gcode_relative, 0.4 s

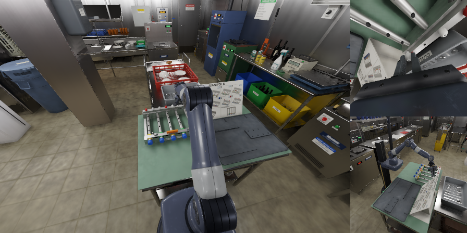R 741 -101 141, 37 -26 -89, 57 82 0, 17. Base. Camera 22 135 721, 70 -16 -69, -22 -98 0

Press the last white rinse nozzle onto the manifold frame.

G91 G1 X39.2 Y29.3 Z-1.5 A-0.4 B-0.2 C4.0 S0.0
